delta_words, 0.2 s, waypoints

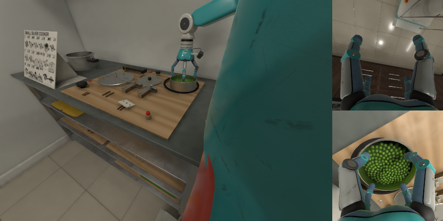R 95 214 578, 0 100 -8, -99 1 16, 97, tips 0 -55 123, 55 0 124, 0 55 123, -55 0 124. L -342 133 -232, 0 100 0, 87 0 50, 126, tips 0 73 123, 73 0 123, 0 -73 123, -73 0 123. Base. Head -60 38. Camera 296, 0 62 79, 100 0 0

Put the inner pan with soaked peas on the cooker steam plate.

R left 1 down 6 near 1 tipaway 0 open 1t500500500i500500500m500500500r500500500 L right 0 B499500500 E501500
